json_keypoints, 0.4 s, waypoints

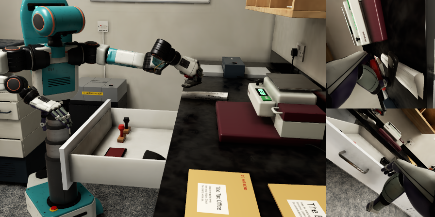R 460 -160 872, 15 14 -98, 69 69 20, 93, tips 15 -10 122, 21 103 119, 4 105 123, -13 105 119, -28 102 98. L 613 431 1019, -35 74 -57, -93 -33 15, 17, tips 16 -30 121, 21 -58 122, 3 -66 123, -13 -60 119, -28 -60 108. Camera 1668 -585 1354, -74 59 -32, 62 79 1
{"right": {"points": [442.4, -177.3, 989.1, 420.8, -199.3, 860.1, 499.3, -121.2, 883.3], "thumb": [15.0, -10.1, 121.9], "index": [21.3, 103.4, 119.0], "middle": [4.0, 104.8, 122.9], "ring": [-12.5, 105.4, 119.4], "little": [-28.4, 101.5, 98.4]}, "left": {"points": [655.0, 342.2, 1087.7, 595.4, 424.8, 1021.5, 630.3, 437.1, 1016.0], "thumb": [15.9, -29.9, 120.8], "index": [21.1, -58.3, 121.8], "middle": [3.0, -66.2, 123.0], "ring": [-12.9, -60.4, 119.4], "little": [-27.8, -60.1, 107.8]}}

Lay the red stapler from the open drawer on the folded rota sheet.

{"right": {"points": [442.5, -177.9, 937.2, 420.6, -199.9, 808.2, 499.1, -121.8, 831.1], "thumb": [14.8, -9.7, 122.0], "index": [21.3, 103.4, 119.1], "middle": [4.0, 104.6, 122.8], "ring": [-12.6, 105.3, 119.5]}, "left": {"points": [674.5, 417.7, 1080.9, 601.6, 487.3, 1014.9, 620.0, 500.1, 1011.8], "thumb": [13.2, -59.0, 107.8], "index": [20.2, -43.0, 115.8], "middle": [4.1, -51.2, 116.1], "ring": [-11.7, -52.6, 116.5]}}
